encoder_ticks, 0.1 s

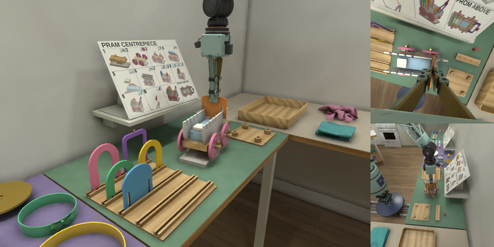R joints 10 40 100 0 40 -19, 807 -131 221, 0 0 -100, 17 -99 0, 5. Torso joints 192. Base. Camera 302 731 462, 57 -75 -34, -80 -61 0
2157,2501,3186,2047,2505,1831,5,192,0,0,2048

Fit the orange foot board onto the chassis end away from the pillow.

2157,2505,3188,2047,2499,1831,0,192,0,0,2048
